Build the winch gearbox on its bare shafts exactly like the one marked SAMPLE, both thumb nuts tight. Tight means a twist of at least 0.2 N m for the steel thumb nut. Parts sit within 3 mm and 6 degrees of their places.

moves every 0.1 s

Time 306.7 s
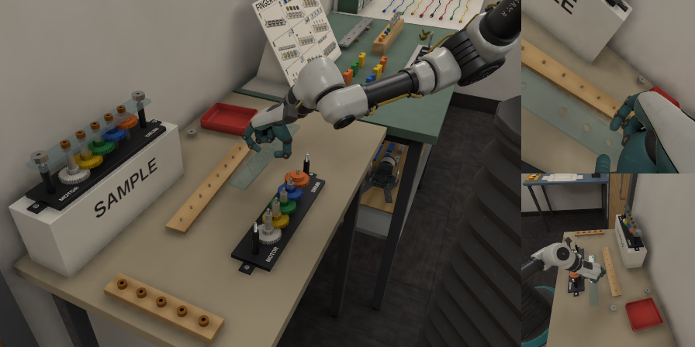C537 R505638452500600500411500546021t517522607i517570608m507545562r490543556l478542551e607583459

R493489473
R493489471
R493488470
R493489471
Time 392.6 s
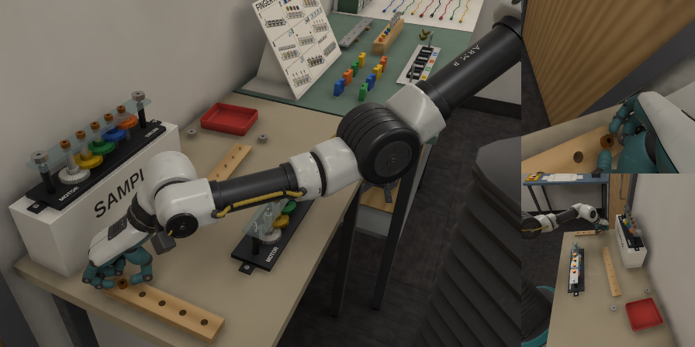C537 R443650372500600500402500480013t517527606i517567607m506543574r490540566l479539559e545588387

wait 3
R502498498
Ri499501501
hold
R501498499
R501498499
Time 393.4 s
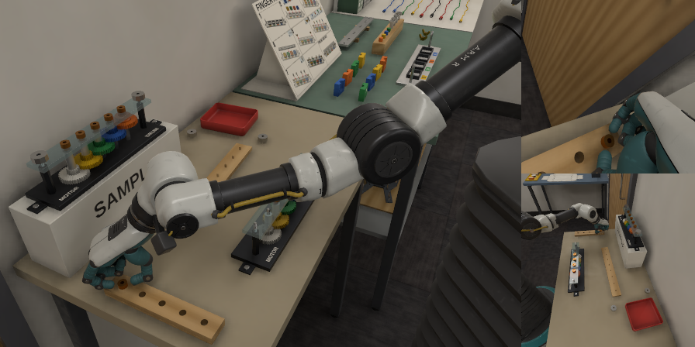C537 R443650372500600500402500480013t517527606i517567608m506543574r490540566l479539559e545588387

hold
hold
Rt500505500i500495500
hold
Ri501495500
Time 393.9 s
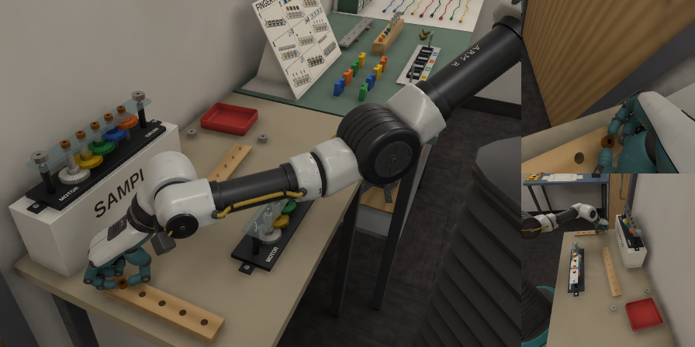C537 R443650372500600500402500480008t517531606i518563608m506543574r490540566l479539559e545588387

Ri501495500
Rt500501500i500495500
Rt500498500i500499500
Rt500500499i500499499
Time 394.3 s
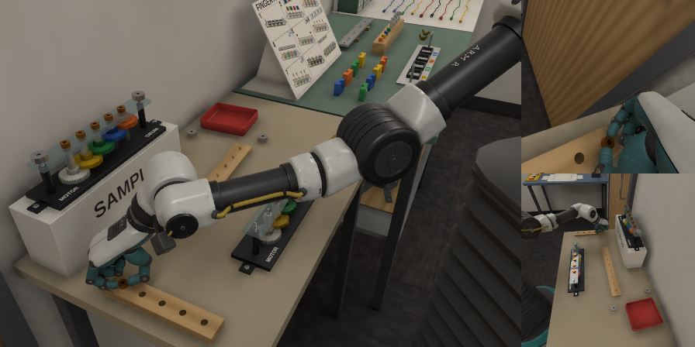C537 R443650372500600500402500480006t517531606i518560608m506543574r490540566l479539559e545588387

Rt501503498i501497498m500500497r500500497l500500497
Rt501505498i501495498
Rm500500497l501500497
Ri500495498m500500497r500500497l501501498
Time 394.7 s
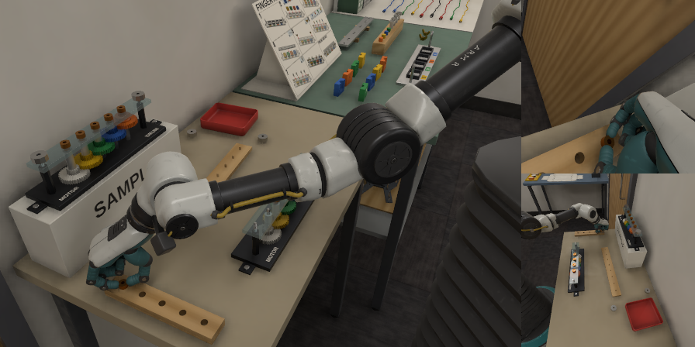C537 R443650372500600500402500480003t518533606i519559607m506543571r491540563l479539556e545588387

Rm500500497l501501498
Rt500503499i501495498m500500497r500500497l500500498
Rm500500497r499500497l500500498
R501499499
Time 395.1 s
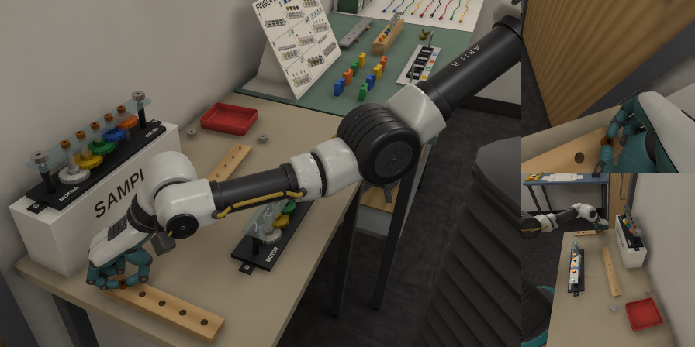C537 R443650372500600500402500480003t518533606i518559608m507543567r490540559l479540554e545588387

R501501500m500500497r500501497l500501498
R502502500
R502503500
R502503500500501500500m500501498r499501499l500501499
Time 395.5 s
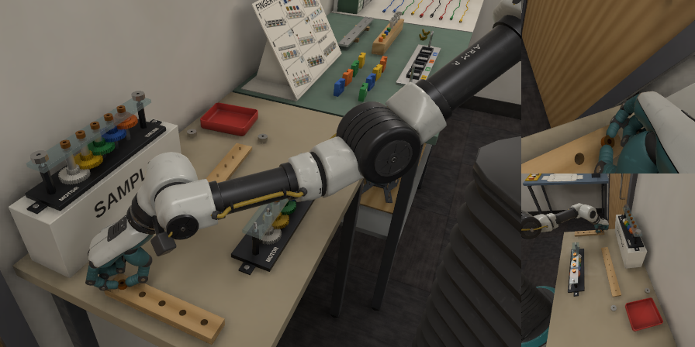C537 R443650371500600500402500480003t518533606i519559607m507543564r491541557l479541552e545588387

hold
hold
R502504500m500501499r500501499
hold
hold
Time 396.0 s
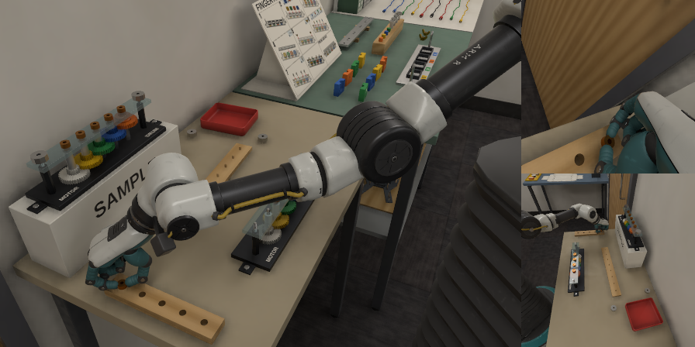C537 R443650371499600500402499481004t518533606i519559607m506545562r490542556l478542551e544588387

R503502500
R503501500
R503499500
R503498500
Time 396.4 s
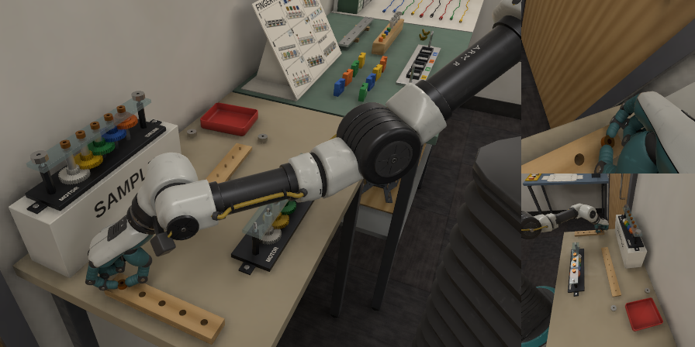C537 R443650371499600500402499481004t518533606i519559607m506545562r490542556l478542551e545588387

R502496499
R502494499
R501492499
R502492499
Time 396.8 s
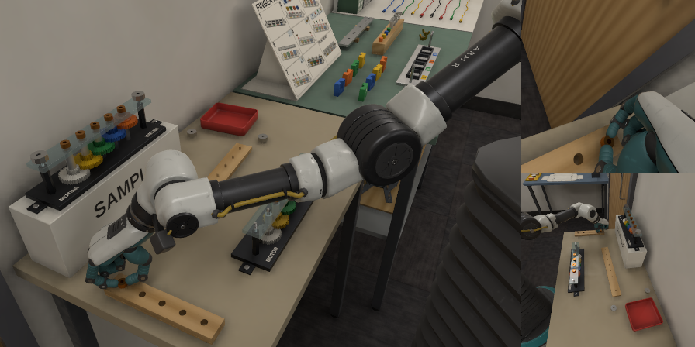C537 R443649371500600500402500481004t518533606i519559608m506545562r490542556l478542551e545589387

R501491499
R501490499
R501489499
R501490499
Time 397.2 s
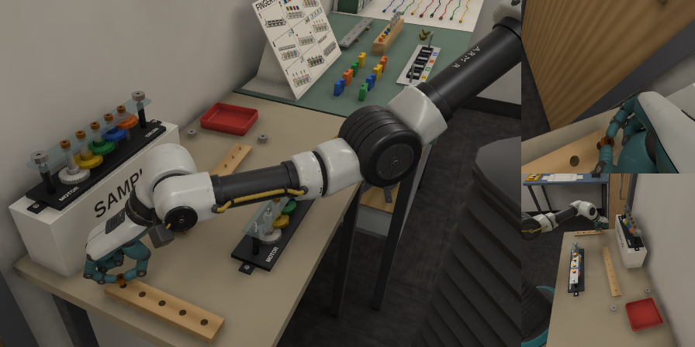C537 R443645371500600500402500481004t518533606i519559608m506545562r490542556l478542551e546589387

hold
hold
hold
R502495500
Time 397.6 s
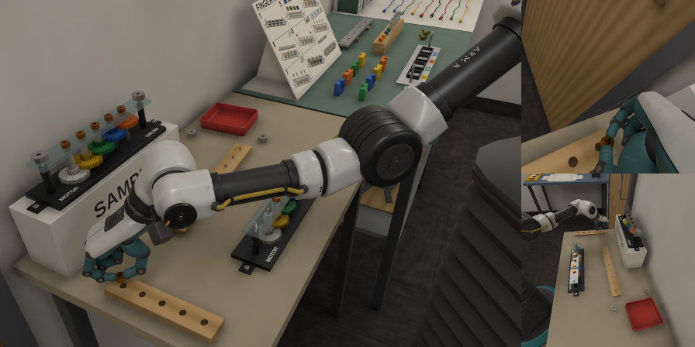C537 R443644371500600500402500481004t518533606i519559608m506545562r490542556l478542551e546589387

R502491500
R501486500
R501481500
R503476501
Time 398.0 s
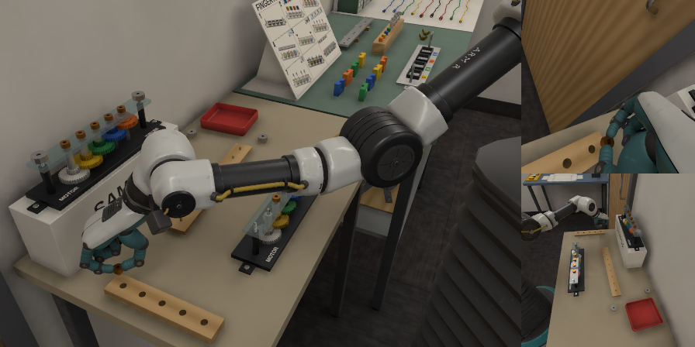C537 R443638371500600500402500481004t518533606i519559608m506545562r490542556l478542551e546590387

R506473503
R514473508
R523476512
R531485515
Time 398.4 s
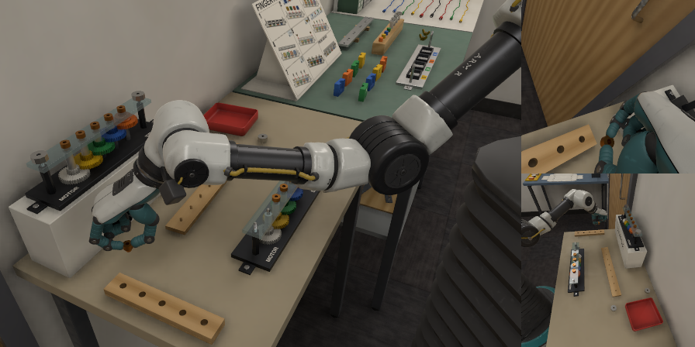C537 R450629375499600500402499481004t518533606i519559608m506545562r490542556l478542551e550595389

R537491517
R540496519500499499500
R542497521
R542499521
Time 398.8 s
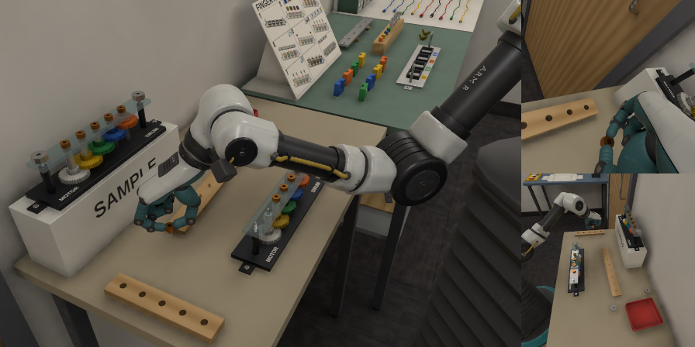C537 R466627384499600500402499480004t518533606i519559608m506545562r490542556l478542551e562606396

R543499521
R542499521
R541498521
R539498521
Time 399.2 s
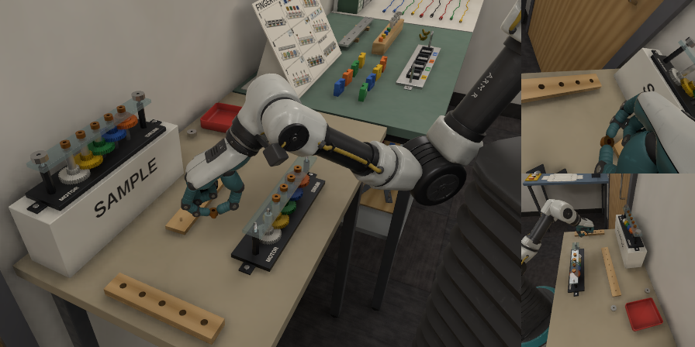C537 R483627393499600500402499480004t518533606i519559608m506545562r490542556l478542551e575614405

R538499520
R536500518
R534500517
R530499516
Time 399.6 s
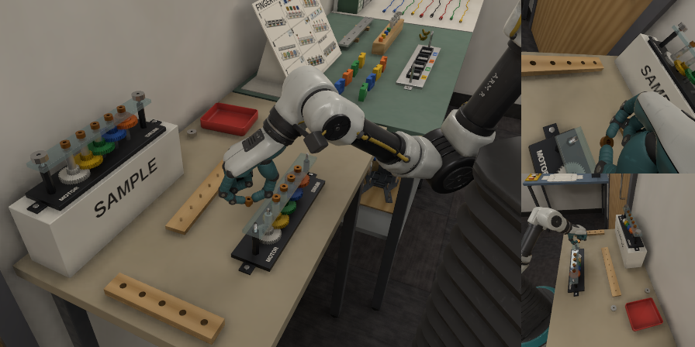C537 R497627400500600500402500480004t518533606i519559608m506545562r490542556l478542551e588617418

R525500514
R519505509
R513511505
R506511501
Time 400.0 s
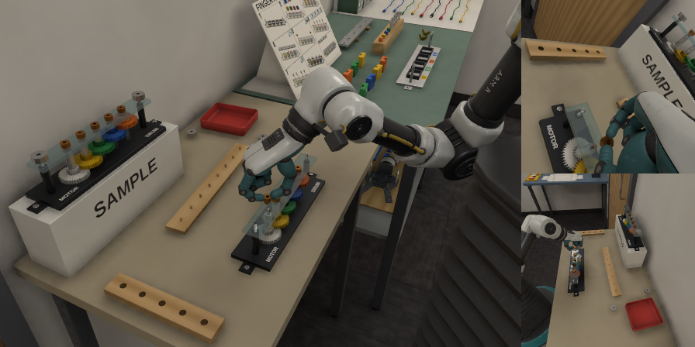C537 R504631404500600500402500480004t518533606i519559608m506545562r490542556l478542551e596617427

R502507499
R500503499
hold
hold
hold
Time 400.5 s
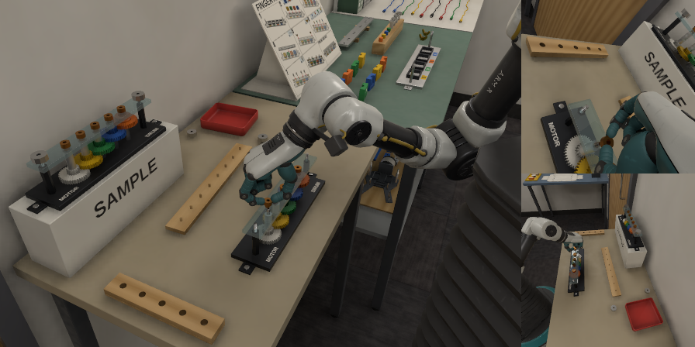C537 R504632404500600500402500480004t518533606i519559608m506545562r490542556l478542551e598617427

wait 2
R500499498
hold
R500498498
hold
